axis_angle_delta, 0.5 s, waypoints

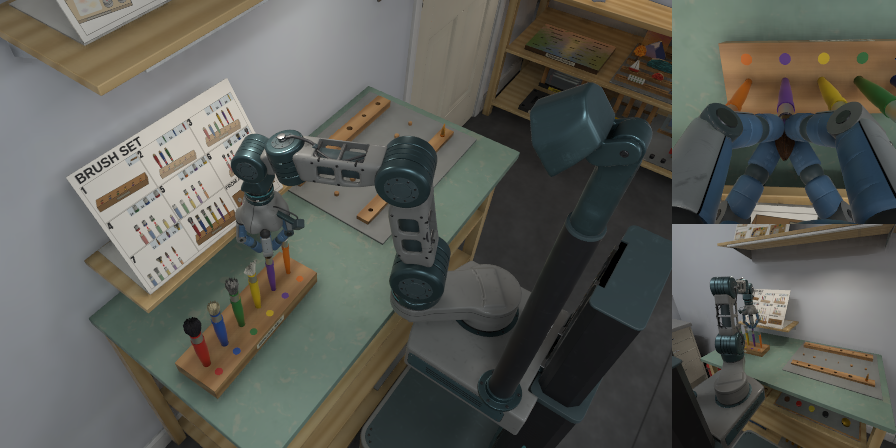R 503 232 214, 0 0 -100, 68 74 0, 12, tips 0 -13 156, 14 0 156, 0 18 158, -16 0 157. Base. Camera -86 751 1184, 39 -52 -76, -80 -60 0

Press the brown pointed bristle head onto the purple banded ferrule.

position: 0.0 0.0 -0.5; gripper: 0.0; thumb: -0.1 1.1 -0.6; index: -1.9 0.5 -1.1; middle: -0.3 -3.3 -2.2; ring: 2.8 0.5 -1.8
base: 0.0 0.0 0.0
